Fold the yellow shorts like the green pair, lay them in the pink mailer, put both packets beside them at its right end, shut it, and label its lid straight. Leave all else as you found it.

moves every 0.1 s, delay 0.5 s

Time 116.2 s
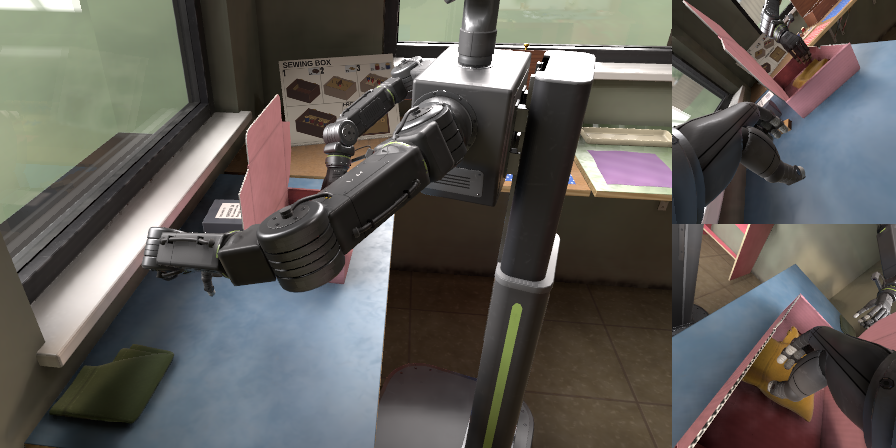C532 R501671542500600500484500401026t512520604i517559606m503559605r489559603l477560591e552606616 L439660462504598519478520404052t513493605i518429606m503428605r489428602l477426592e487596394

R499486528498507500500 L502519553496508502500
R498487529498507500500 L504521549497506502500e485512546
R499489527499506500500e518491507 L505520543497505502500
R500491525499505501500 L506516536
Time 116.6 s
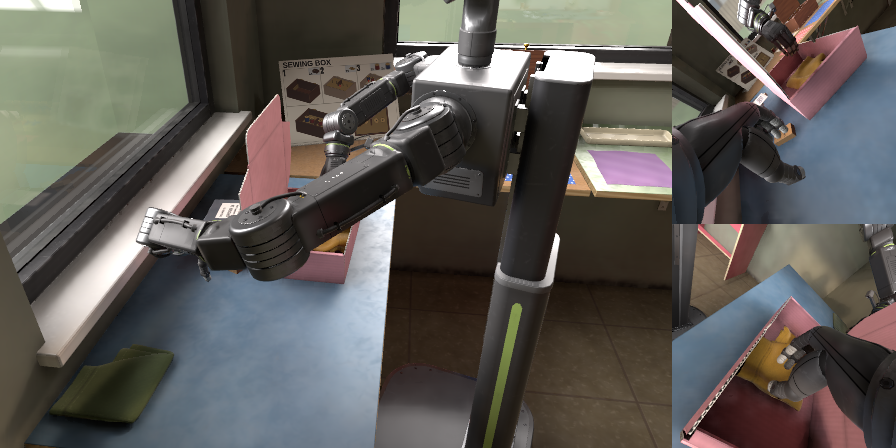C532 R499665546500600500481500402026t512520604i517559606m503559605r489559603l477560591e555603618 L434666480506599513462514409052t513493605i518429606m503428605r489428602l477426592e475603410

R501493520499504500500 L505512527499502502500
R501495515499503500500 L505508519
R501497509 L503505511500501501500
R501498505500501500500
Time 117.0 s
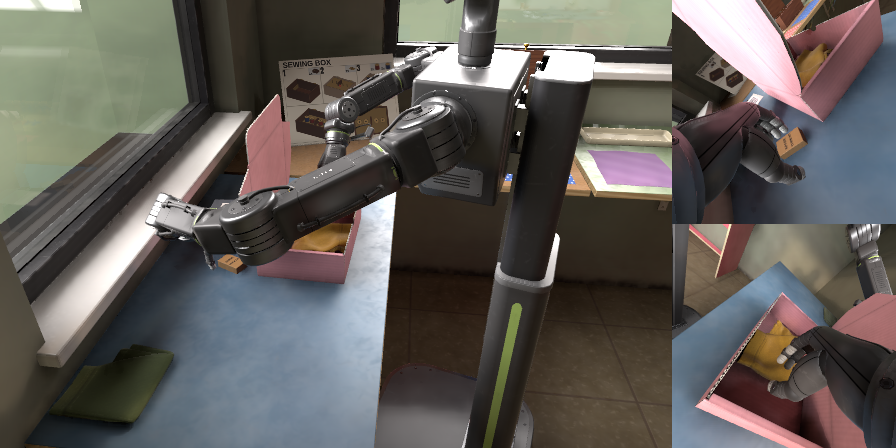C532 R499660554500600498474498403026t512520604i517559606m503559605r489559603l477560591e561600620 L434672497505600508452510413052t513493605i518429606m503428605r489428602l477426592e469608426

L502501502
hold
hold
hold
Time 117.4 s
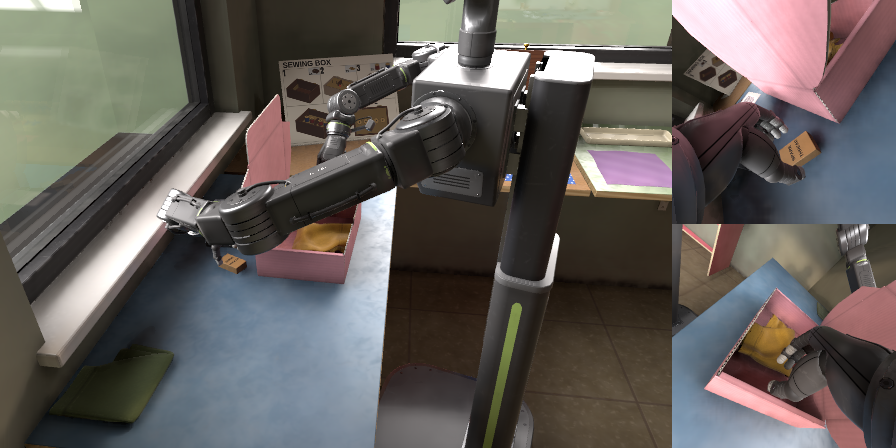C532 R498658561499600497469496405026t512520604i517559606m503559605r489559603l477560591e566598622 L435677507504600506450507414052t513493605i518429606m503428605r489428602l477426592e467610435

hold
hold
R500500499
R500500498
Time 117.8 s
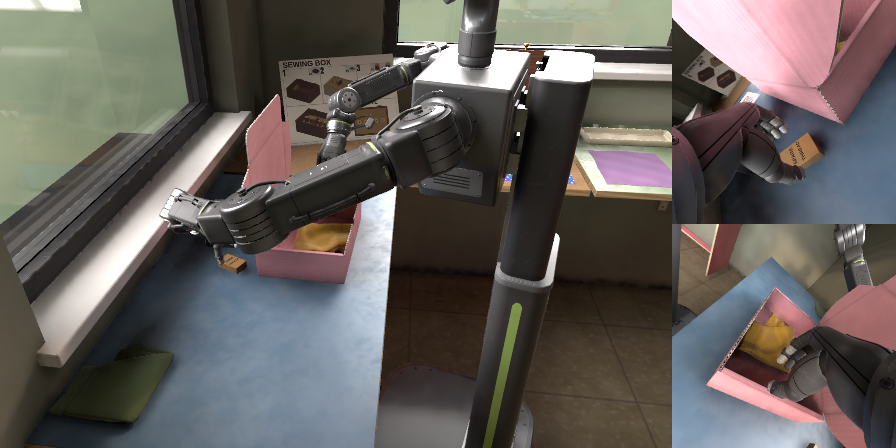C532 R498657563499600496468496405026t512520604i517559606m503559605r489559603l477560591e567598622 L436677508504600506449507414052t513493605i518429606m503428605r489428602l477426592e467611436

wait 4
R501499504500501500500t500495500i500505500m500505500r500505499l500506500 L501501500
R501499511500502501500t500489500i500511500m500511500r500510500l500510500 L501503500
R501499522499504501500t500488500i500512500m500512500r500511500l500512500 L501506500
R500499532499505501500r500508500 L501509501
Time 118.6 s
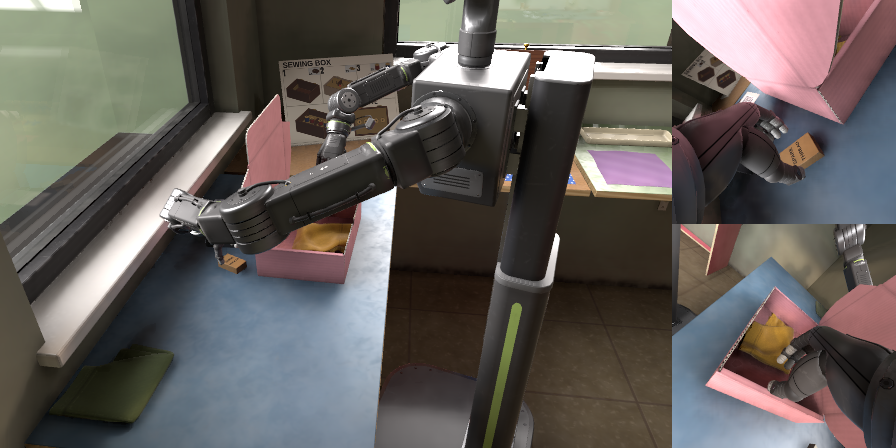C532 R498657562499600496468496405026t512520604i517559606m503559605r489559603l477560591e567598622 L436677508504600506449507414052t513493605i518429606m503428605r489428602l477426592e467611436

R498498541499506501500 L501511501
R495498548499508501500 L501512501
R491498551498510501500r500501500 L501512501
R487499553498511501500 L500512501
R484500550499511501500e501498500 L500510501
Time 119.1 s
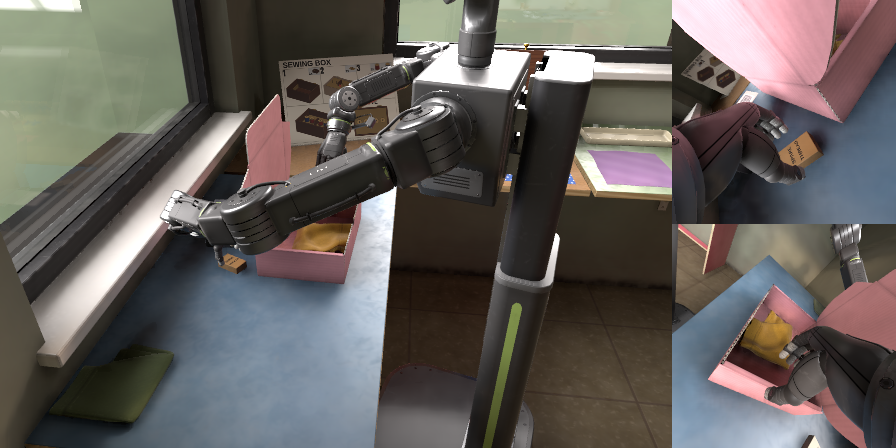C532 R498657567498600496466496406047t512510605i517570606m503570605r489569603l477572592e568598622 L436679508504600506449507414052t513493605i518429606m503428605r489428602l477426592e467611436

R482500545499511501500 L500507500
R479500538500511501500 L501504500
R475501531500512501500
R469502523500512501500
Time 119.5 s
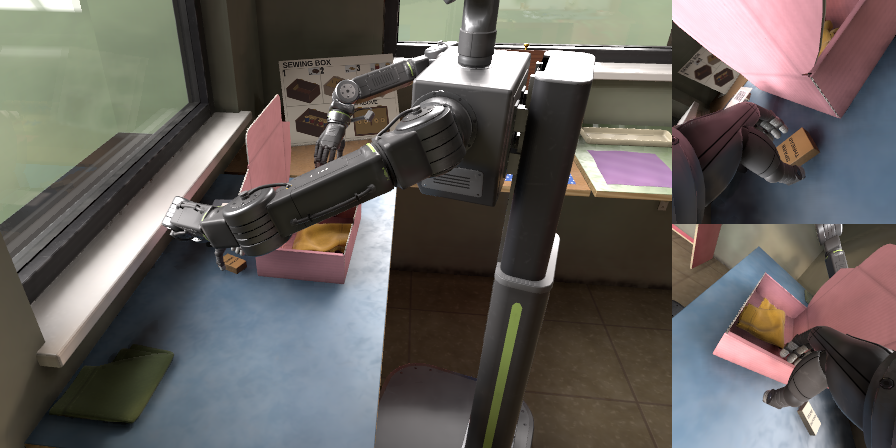C532 R496657581497600494458494410051t512507605i517572606m503571605r489572602l477574592e574597623 L436683509504600506449507414052t513493605i518429606m503428605r489428602l477426592e467613438

R464504516500512501500
R456508512501513500500e464507493 L500501499500500500500
R450513510501513500500
R447518508501513500500
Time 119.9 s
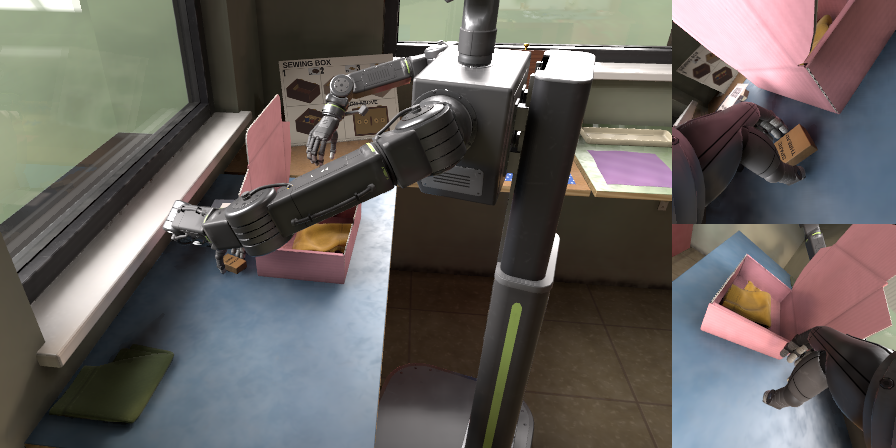C532 R490657595496600493447492415052t512507604i517572606m503571605r489572602l477574592e574597623 L435685509504600506449507414052t513493605i518429606m503428605r489428602l477426592e468614440

R449522505501512501500
R456525501501511501500
R464526496501509500500
R471525487502508500500e469511482
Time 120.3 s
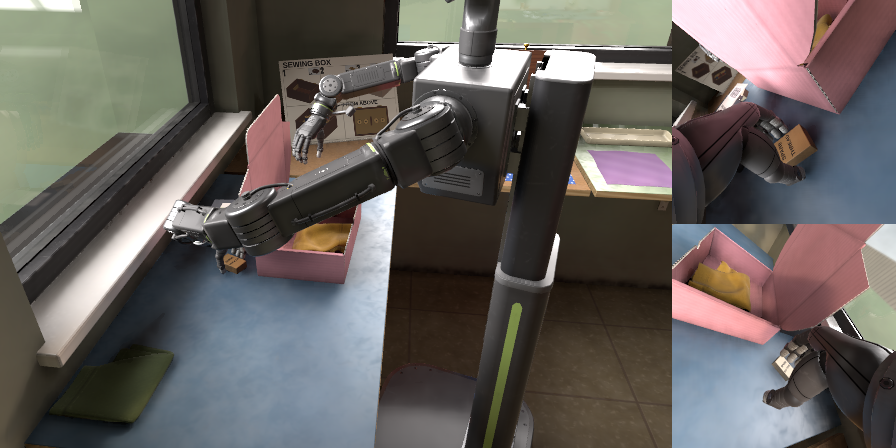C532 R478659601495600493437491423052t512507604i517572606m503571605r489572602l477574592e567599622 L436685509503600506449507414052t513493604i518429606m503428605r489428602l477426592e468614440

R476523478502506499500
R481520471503505499500 Lt499500500
R486518469502504499500
R491515472
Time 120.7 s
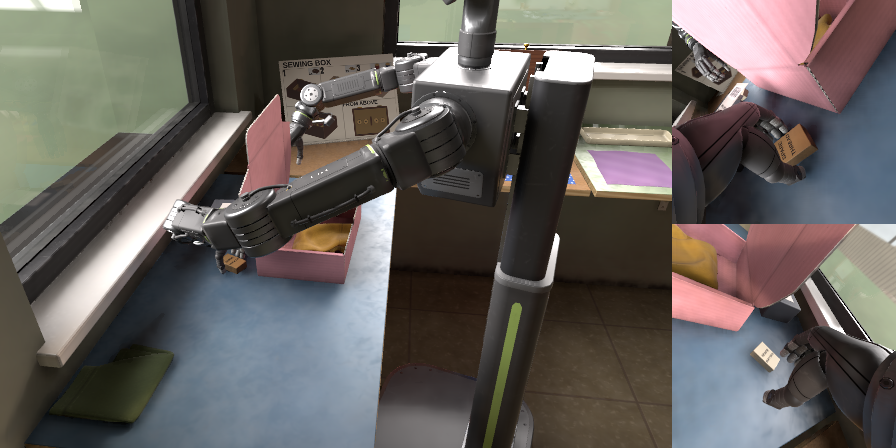C532 R463666603494600493427491432052t512507604i517572606m503571605r489572602l477574592e553603617 L435685509503600506449506414052t513493605i518429606m503428605r489428602l477426592e468615440

R494511479501502500500
R497507487501501500500
hold
R500501496
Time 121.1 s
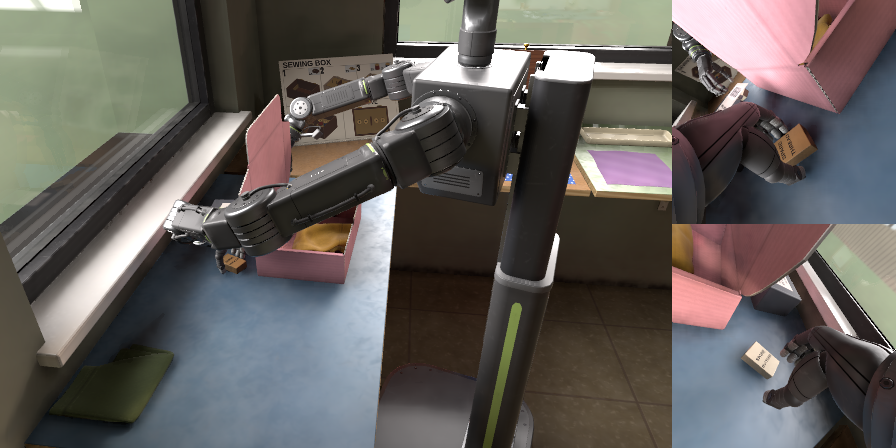C532 R455673598495600496423494437052t512507604i517572606m503571605r489572602l477574592e544607612 L435685509503600506449507414052t513493604i518429606m503428605r489428602l477426592e468614440

hold
hold
hold
R500501500
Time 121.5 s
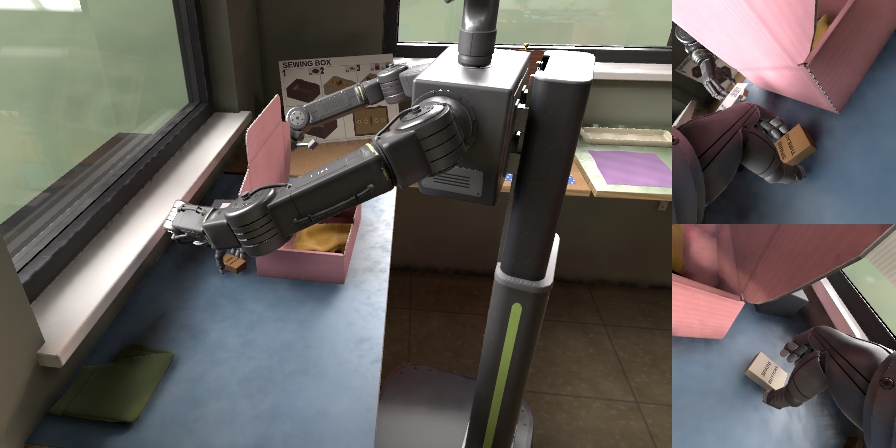C532 R453677591496600497422495438052t512507604i517572606m503571605r489572602l477574592e541608609 L435685509503600506449507414052t513493604i518429606m503428605r489428602l477426592e468614440

R500503500 L501500499t499501500
R500506500501500499500 L501500499500500500500
R500508499
R500510499 L501500499499500501500
R500510499501500499500 L501499499
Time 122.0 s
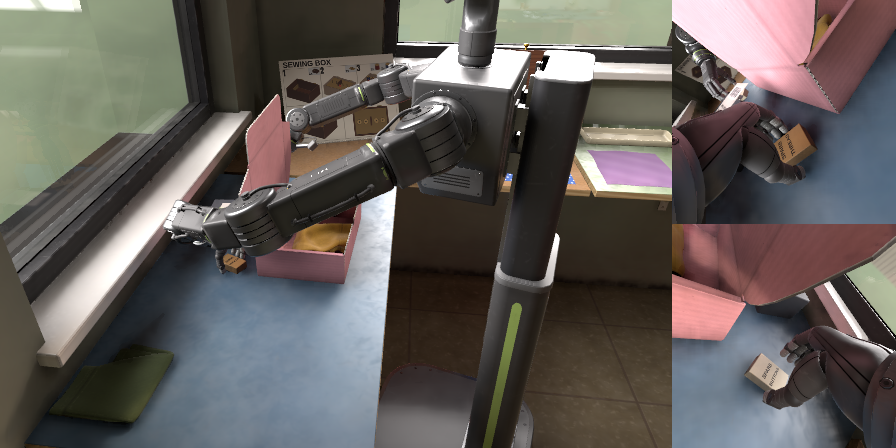C532 R453677591496600497422495438052t512507604i517572606m503571605r489572602l477574592e541608609 L435685509503600506449507414052t513493604i518429606m503428605r489428602l477426592e468614440

R500510499501500499500
R501510500501500498500 L501498499
R501509499
R501507499
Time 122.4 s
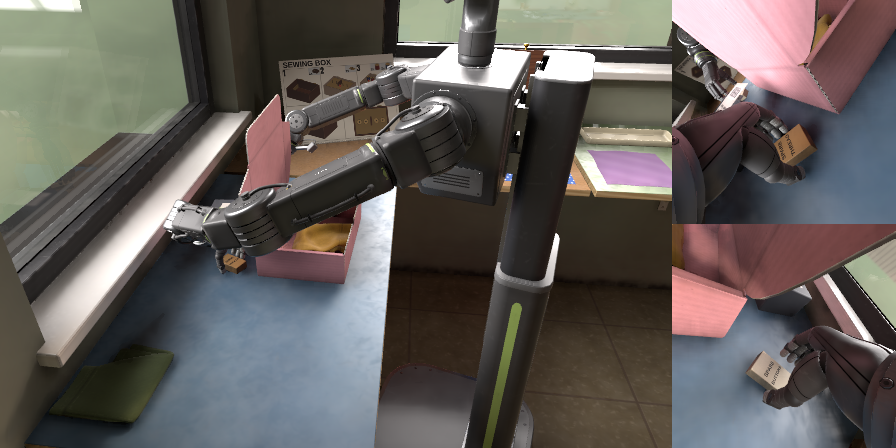C532 R453680591497600498421496438052t512507604i517572606m503571605r489572602l477574592e540609608 L435685509503600505449506414052t513493604i518429606m503428605r489428602l477426592e468614440

Lt501500500
hold
hold
L501500500499500501500
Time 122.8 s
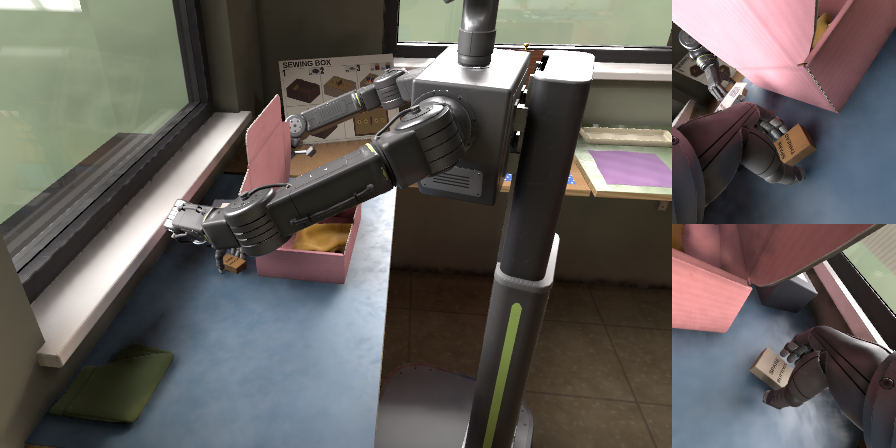C532 R453683591498600498422498438052t512507604i517572606m503571605r489572602l477574592e539611607 L435685509503600505449505414052t512493604i518429606m503428605r489428602l477426592e468614440

hold
hold
L501499499500500500500
Rt500503500i500498500m500497500r500497500l500497500 Lt500497500i500502500m500503500r500503500l500502500
Rt500508500i500493500m500492500r500492500l500491500 Lt500492500i500507500m500508500r500508500l500507500
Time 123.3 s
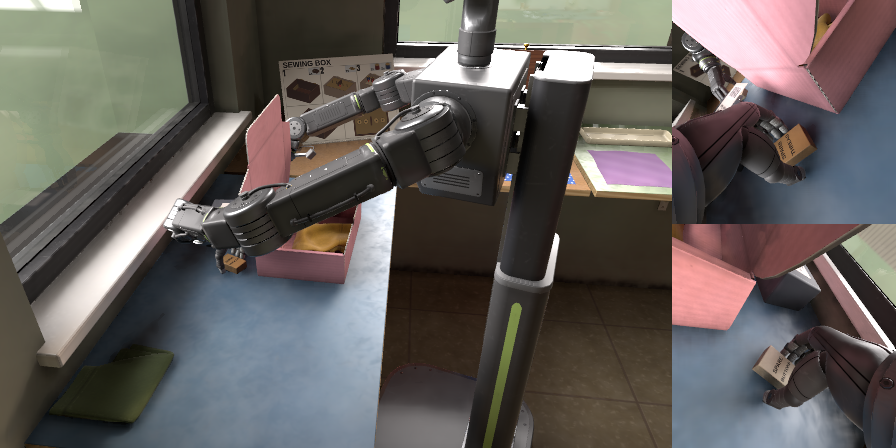C532 R453685591499600499421498438052t512507604i517572606m503571605r489572602l477574592e538612606 L435685509503600505449505414052t513493605i518429606m503428605r489428602l477426592e468614439

Rt500512500i500489500m500488500r500488500l500488500 Lt500488500i500511500m500512500r500512500l500510500
Rt500511500i500489500m500488500r500488500l500488500 Lt500489500i500512500m500512500r500512500l499510499
Rt500510500i500487500m500488500r500488500l500489500 Lt500489500i500513500m500512500r500512500l499510500
Rt500501499i500498499m500500499r500496500l500496500 Lt500499500i500501500m500499500r500501500l500505500
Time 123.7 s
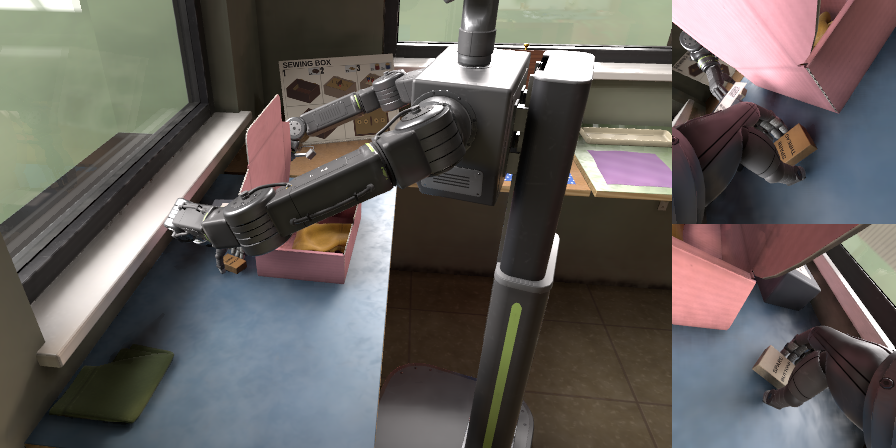C532 R453685591499600499421498438052t512507604i517572606m503571605r489572602l477574592e538612606 L435685509502600504449504414052t513493605i518429606m503428605r489428602l477427592e468614439

Rt501508498i500498499 Lt500493498i500501498m500498499r500501500
Rt501514497i500497498m501501499l500502500 Lt500487497i499503498m500499499r500502499
Rt500514497m501498499 Lt500487497m500502499r500502499
Rt500513498i500493499m500496500l500499500 Lt499487498i500507499m500504499l500502500
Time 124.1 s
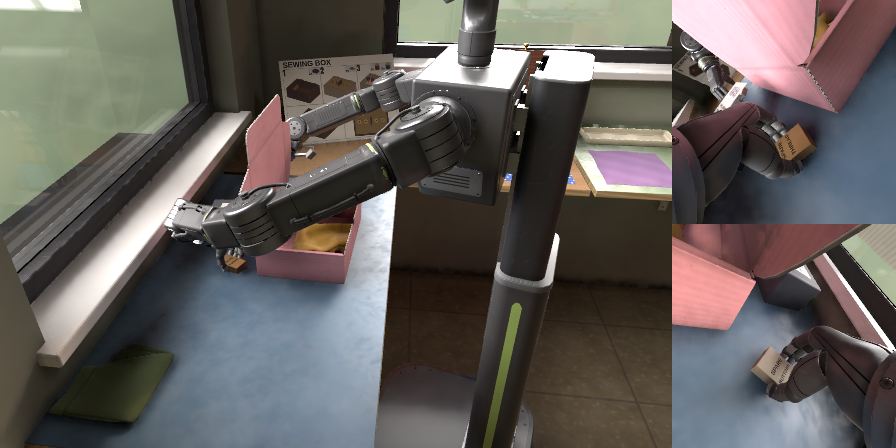C532 R453685591499600499421498438033t512516605i517561606m503560606r489560603l477560592e538612606 L435685509502600504449505414033t513485605i518439606m503440606r489440602l477438592e468614439

Rt499512498i500492499m500496499r501497499 Li500508499
Lr501502500
hold
Rr500498499
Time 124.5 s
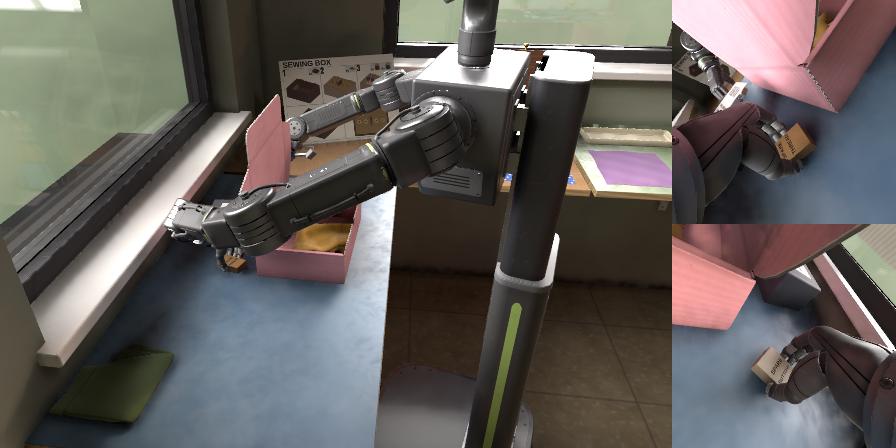C532 R453685591499600499421498438032t513516604i518561605m503561605r489559603l477558592e538612606 L435685509502600504449504414032t514484604i517439605m503439605r489440603l477442592e468614439

hold
hold
hold
hold
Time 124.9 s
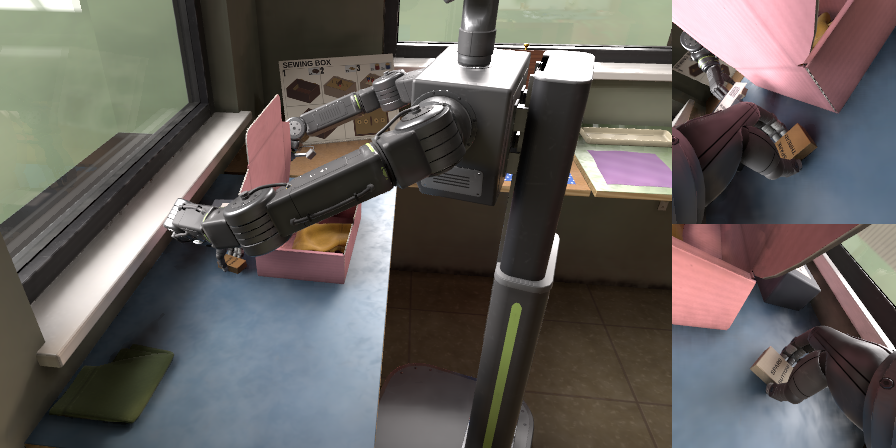C532 R453685591499600499421498438031t513516604i518561606m503560605r490558603l477557592e538612606 L435685509502600504449505414032t513484605i517440606m503439605r489440602l477444592e468614439

L502499501
hold
hold
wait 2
R501498500i500494499r500499500 L501496498
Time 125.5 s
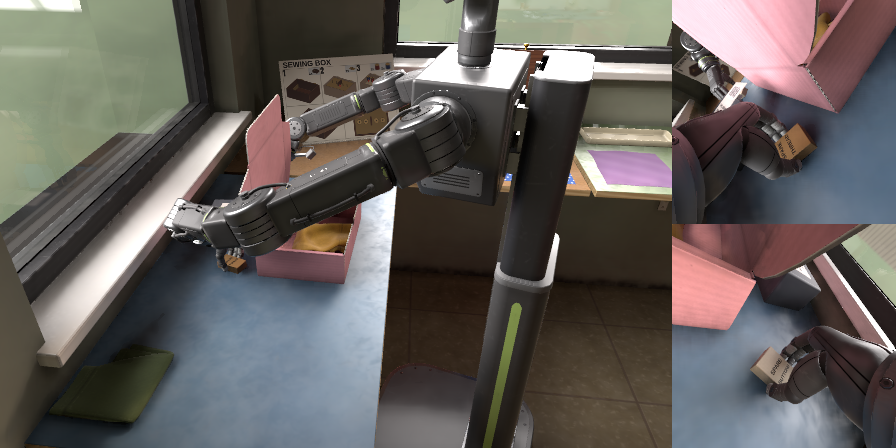C532 R453685591499600499421498438031t513516604i518561606m503560605r490559602l477557592e538612606 L435685509502600504449505414032t513484605i517440606m503439605r490440603l477444592e468614439

R502496500 L501492497
R502492501 L500487495501499500500
R503488501e501492505 L500482492501499499500
R503485502500500501500 L500479488502498499500
R503483504500499501500 L499477484502498499500
R503481507 L498476479503497499500e501487478
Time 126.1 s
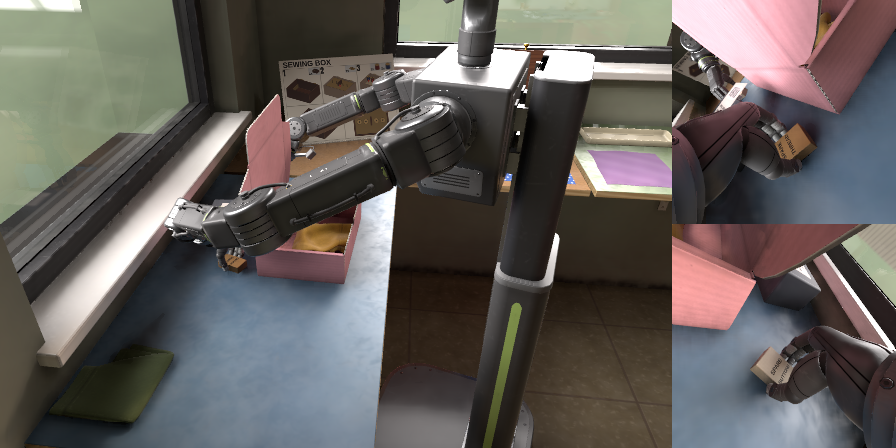C532 R453685591499600499421498438031t513516604i518561606m503560605r490559602l477557592e538612606 L436684509502600504449505414032t513484605i517440606m503439605r490440603l477444592e468614439

R503480509499498501500 L497476473503497498500
R505479512499498501500 L498476464503495498500
R508480516499497501500 L499476455503494498500
R511480520499497502500 L501477447503492498500
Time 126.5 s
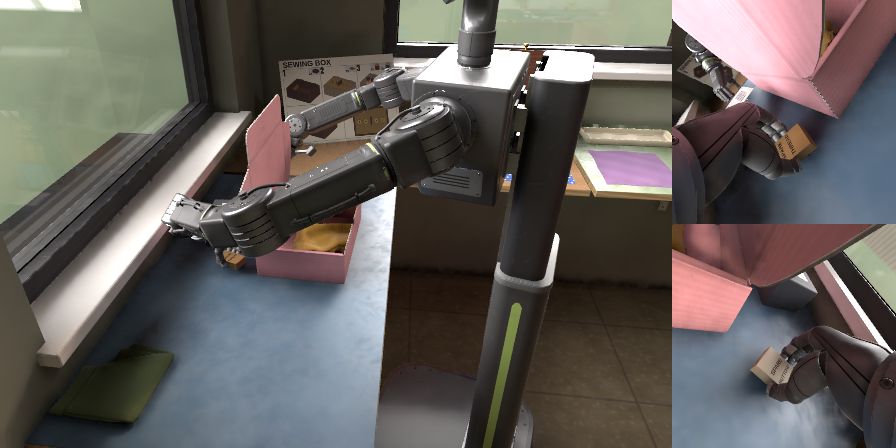C532 R453682591498600499421498438031t513516604i518561606m503560605r489559602l477557592e539610607 L435680507503600505450506414032t513484605i517440606m503439605r490440603l477444592e467612436

R513481524498496502500 L503477442504491498500
R515481526498496502500 L509478440504489498500
R516482525499496501500 L516477441504488498500
R517483521499496501500 L526480442504486498500
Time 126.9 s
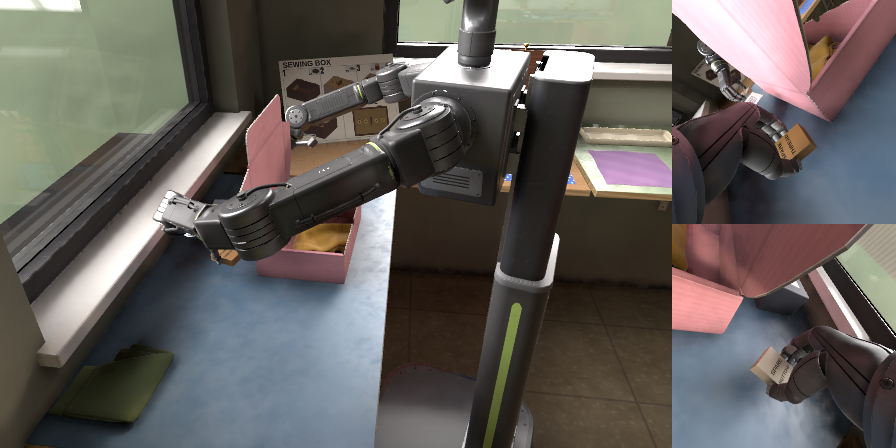C532 R454676594497600498422497437031t513516604i518561606m503560605r489559602l477557592e541607610 L434673500504600508453509412032t513484605i517440606m503439605r490440603l477444592e468608427

R519484516500495500500 L535481444505485498500
R521485510500495500500 L543485453505486498500
R523486505500494500500e517490510 L548488466505487498500
R526487501500494500500 L554492486504488498500
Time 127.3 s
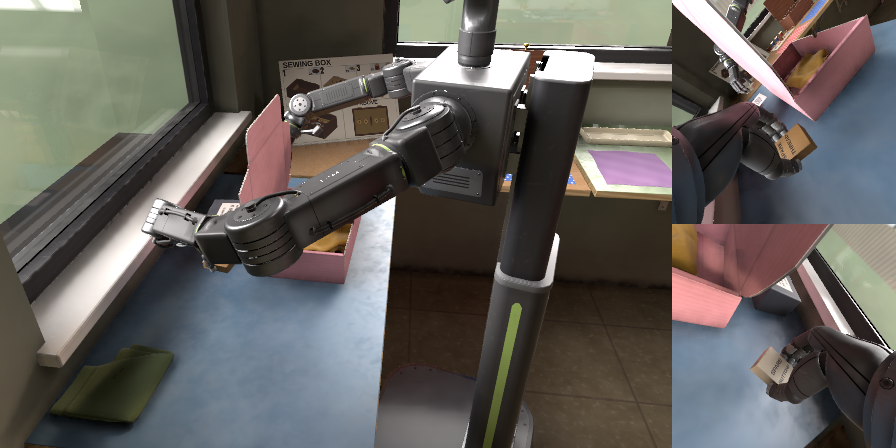C532 R457670601496600496425494434031t513516604i518561606m503560605r489559602l477557592e545605613 L435665483504599513462513408032t513484605i517440606m503439605r490440603l477444592e475603411

R529487500500493499500 L558495504503489498500
R532488499500493499500 L559496521503491499500
R534489498500493499500 L557495533503493499500
R534491497501492499500 L548496543503495499500
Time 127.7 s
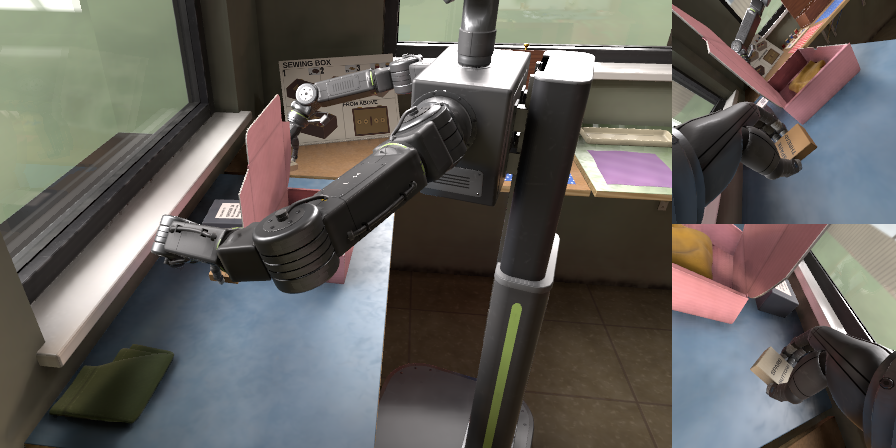C532 R462665607495600496428494430031t513516604i518561606m503560605r489559602l477557592e550604616 L444659465503598518477518404031t513484605i517440606m503440605r490440603l477444592e489596393

R534492497501492499500 L538498549
R532494496501492498500 L527499553
R531496495501492498500 L521499556e469524522
R529497494501491498500 L517501559
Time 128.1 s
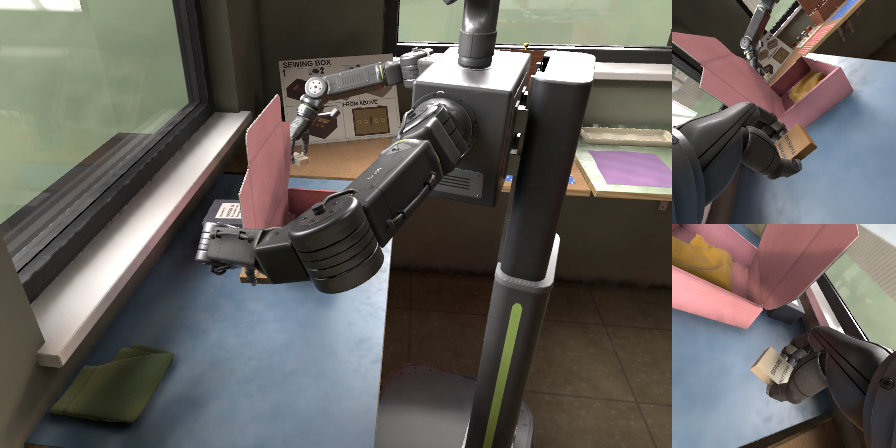C532 R471661607496600496433494426031t513516604i518561606m503560605r489559602l477557592e557600619 L461658464502598522489522403031t513484605i517440606m503440605r490440603l477444592e501588384

R527496492502491498500 L515502562501501500500
R525495490502491498500 L514503565
R523494488503491498500e512491502 L513504566
R521495486503491498500 L511504566500501501500
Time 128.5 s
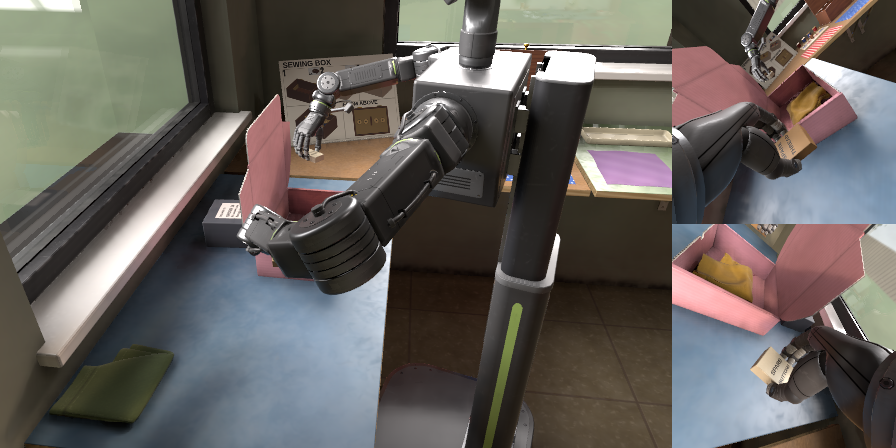C532 R481658606497600497440496420031t513516604i518561606m503560605r489559602l477557592e566598622 L474657478501597523494523403031t513484605i517440606m503440605r490440603l477444592e499590385

R519496484504491498500 L509505566
R517498484504492498500 L507506566i500506499m500502500r500503499
R515498484503493498500 L505506566
R513499486503494498500 L504509566501500500500
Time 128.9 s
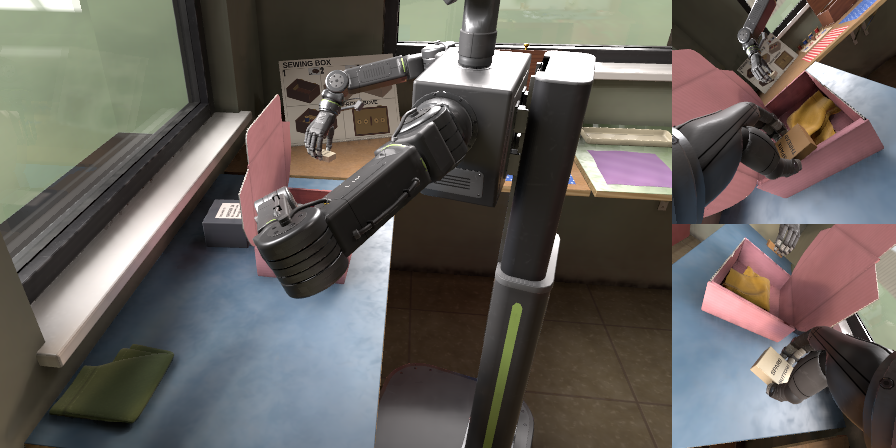C532 R490657604499600499447498415031t513516604i518561606m503560605r489559602l477557592e572597623 L478658497502597524493524403031t513484605i517440606m503440605r490440603l477444592e487599395

R511499488502495498500 L502511564
R508500490502496499500 L502513558
R506500492 L502514550
L501517541500501501500
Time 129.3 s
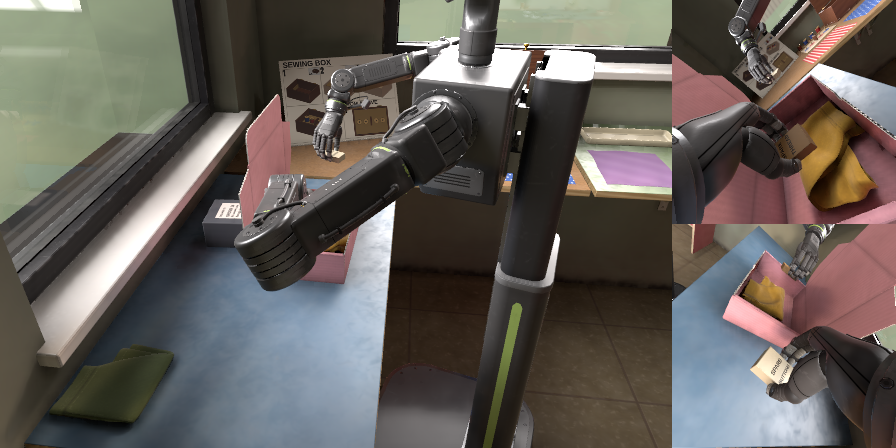C532 R496656600500600503456503410031t513516604i518561606m503560605r489559602l477557592e575594624 L481660518502597523491524403031t513483605i517440606m503439605r490440603l477444592e477610412

L500521533
L498525526
L497527520
L497527515
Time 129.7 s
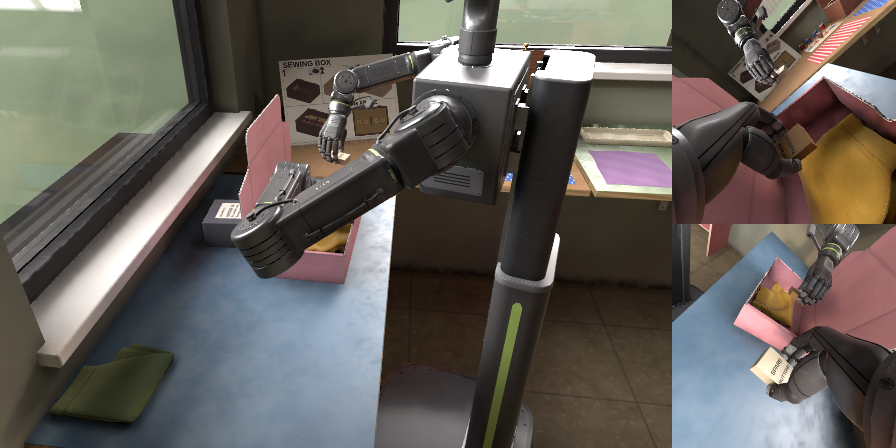C532 R499656596502600506461506408031t513516604i518561606m503560605r489559602l477557592e576594624 L482663538503597524491524403031t513483605i518439606m503439605r490440602l477444592e472619431

L498525510
L500521507
L501515505501500500500
L501510502
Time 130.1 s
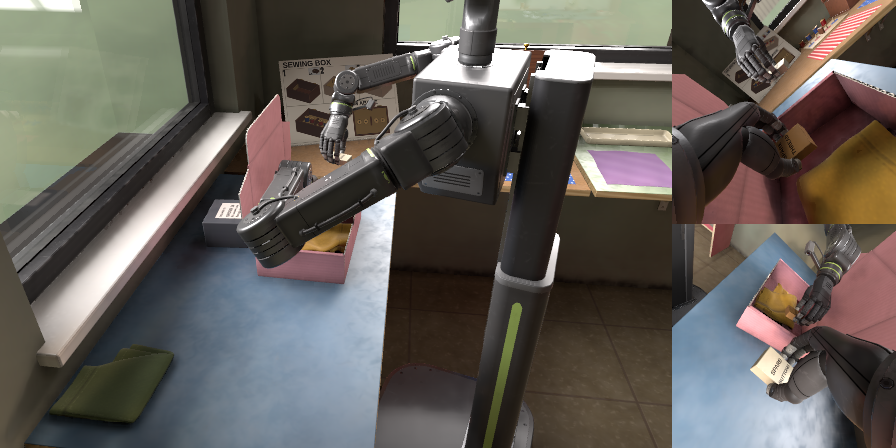C532 R500656595502600506462507408031t513516604i518561606m503560605r489559602l477557592e577594624 L482669550503597524490524403031t513483605i518439606m503439605r490440602l477444592e472623444

L501505500
hold
hold
hold
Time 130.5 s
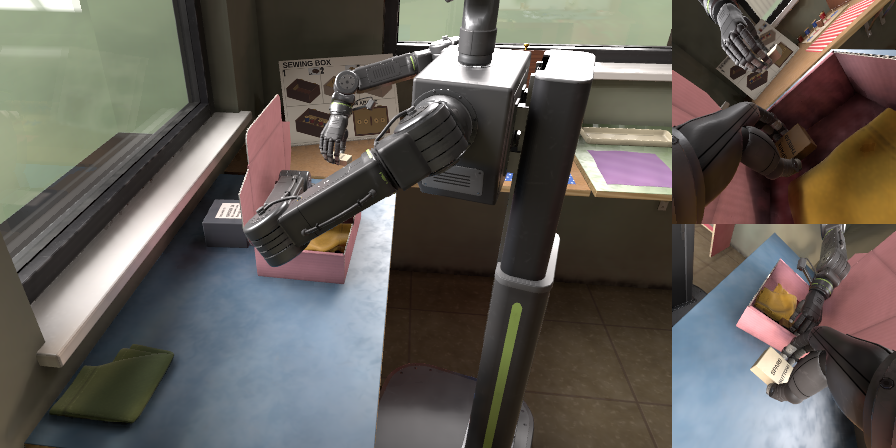C532 R500656595502600506462507408031t513516604i518561606m503560605r489559602l477557592e577594624 L481677555503597524490524403031t513483605i518439606m503439605r490440602l477444592e473626449

hold
hold
hold
L500499498
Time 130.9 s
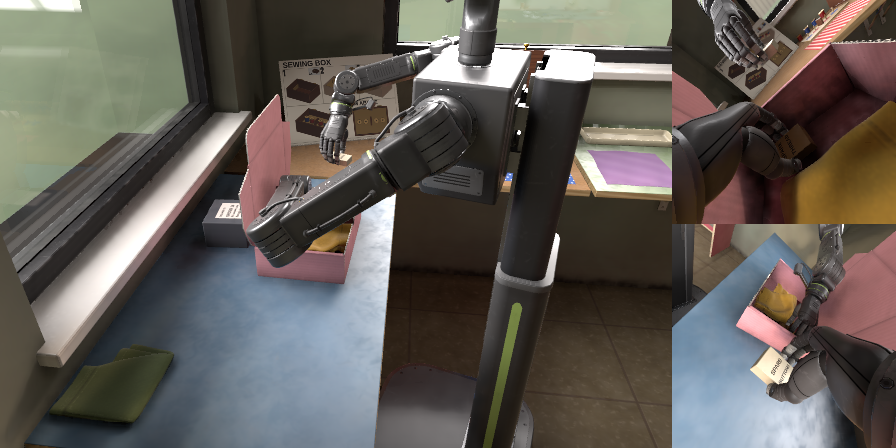C532 R500656595502600506462507408031t513516604i518561606m503560605r489559602l477557592e577594624 L482680556503597524490524404031t513483605i518439606m503439605r490440602l477444592e474628450

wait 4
L500500499
L500501500
L501502500499501500500
L501503500
L501504500
L501504500500501500500t501486497i500509498m500505499r500502499l500501500
L501504500500501500500
L501504501500502501500
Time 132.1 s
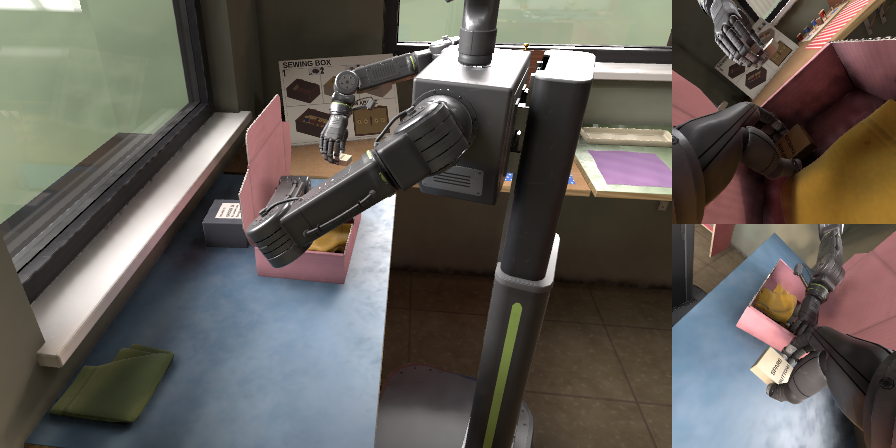C532 R500656595502600506462507408031t513516604i518561606m503560605r489559602l477557592e577594624 L481680556503597524490524404031t513483605i518439606m503439605r490440602l477444592e474628450

Rt501513498r501498499 L500504501
L500504501499501500500
L499505500499501500500
L500504499
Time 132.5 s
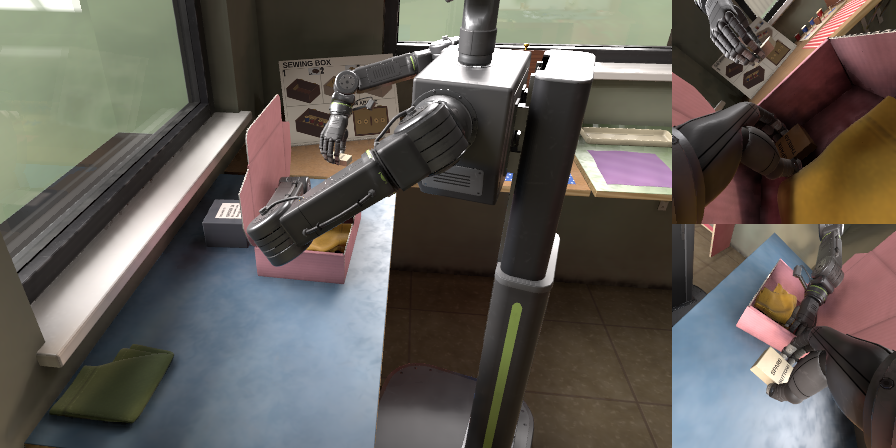C532 R500656595502600506462507408031t513516604i518561606m503560605r489559602l477557592e577594624 L481682556503597523489523403031t513483605i518440606m503440605r490440602l477444592e474628451

L501499499500500500500
hold
hold
hold
